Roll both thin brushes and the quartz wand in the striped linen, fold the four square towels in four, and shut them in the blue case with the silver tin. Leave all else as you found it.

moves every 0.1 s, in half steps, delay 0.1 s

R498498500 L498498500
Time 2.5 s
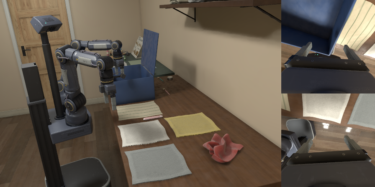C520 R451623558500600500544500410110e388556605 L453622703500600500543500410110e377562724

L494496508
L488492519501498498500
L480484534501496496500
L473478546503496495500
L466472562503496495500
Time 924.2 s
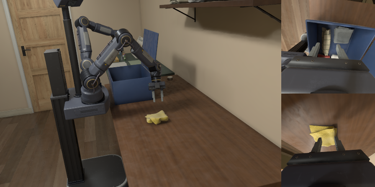C520 R519654638503591459600500508042e472543631 L443611798500600500598500522056e384523756

R497500521491482498500
R498500515491486498500
R499500511496490499504
R499500504498494500504
R498500500500498500504
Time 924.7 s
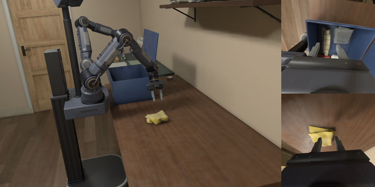C520 R519654642510588454598500521042e472543637 L443611799500600500598500522056e384523756

R498498499500500500504
R498498499500500500497
hold
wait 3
R499500496
hold
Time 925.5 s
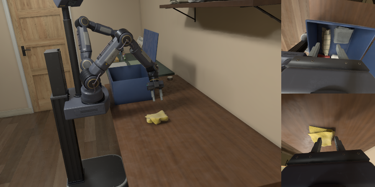C520 R519654642510588454598501522043e472543637 L443611799500600500598500522056e384523756

hold
hold
R501504496
R502512493
R505520488
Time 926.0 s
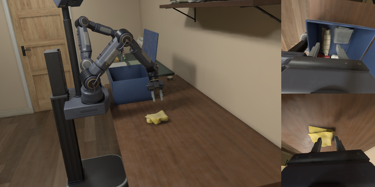C520 R519655642510588454598500522043e472544637 L443611799500600500598500522056e384523756

R508526483500500498503
R511532479
R511538479
R513540476502502500495
R511540477
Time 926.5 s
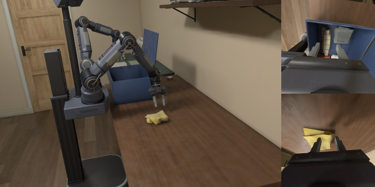C520 R522663637510588454598500522046e476548638 L443611798500600500598500522056e384523756

R507536480
R502530485
R501522487
R500518492
hold
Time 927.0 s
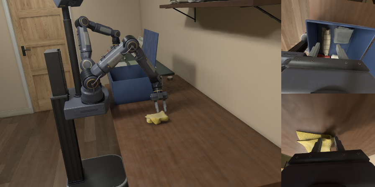C520 R524672633510588454598500521041e481554638 L443611798500600500598500522056e384523756

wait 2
R498500499500500500495
R500500498
hold
R500498498500500500505
hold
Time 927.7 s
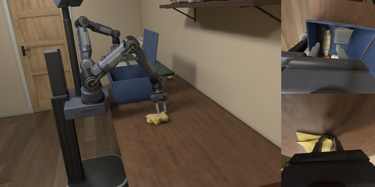C520 R524673633510588454598500521036e482555638 L443611798500600500598500522056e384523756

R498500499
R498500499500500500495
hold
R500500498500500500495
hold
hold
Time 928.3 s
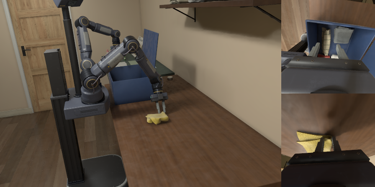C520 R524673633510588454598500521027e482555638 L443611798500600500598500522056e384523756

hold
R498500499500500500495
hold
hold
hold
R500498498500500498495
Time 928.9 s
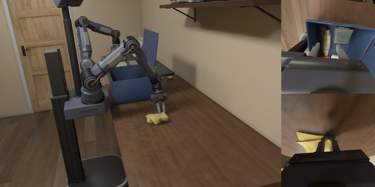C520 R524673633510588454598500521022e482555638 L443611798500600500598500522056e384523756

R500500498
hold
hold
R498498499502500500495
hold
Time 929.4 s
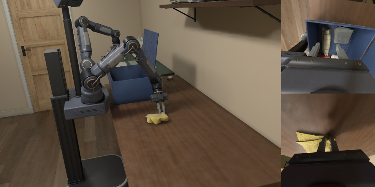C520 R524673633510588454598499521017e482555638 L443611798500600500598500522056e384523756

R500500498
hold
hold
R498500499500500500496
hold
